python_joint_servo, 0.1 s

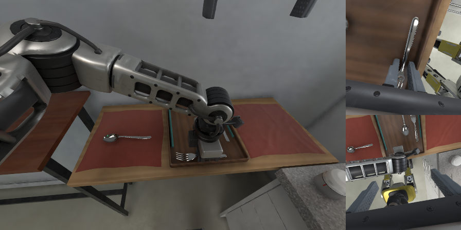R joints 133 34 -82 96 -47 115 -105, 317 -129 381, 0 0 -100, 0 -100 0, 110. L joints 100 -8 -108 95 -81 70 9, 310 -111 17, 0 -1 -100, -100 3 0, 18. Torso joints 431. Base. Head -5 45. Camera 121 -7 396, 70 -6 -71, -9 -100 0
right.servo_j([2.330, 0.589, -1.423, 1.668, -0.820, 2.010, -1.836])
right.gripper.move(0.110)
left.servo_j([1.745, -0.140, -1.876, 1.661, -1.421, 1.225, 0.151])
left.gripper.move(0.018)
torso.move(0.431)
base.move(0.000, 0.000, 0.000)
head.move(-0.088, 0.785)

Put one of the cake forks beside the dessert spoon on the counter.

left.servo_j([1.744, -0.140, -1.876, 1.658, -1.421, 1.225, 0.148])
left.gripper.move(0.012)
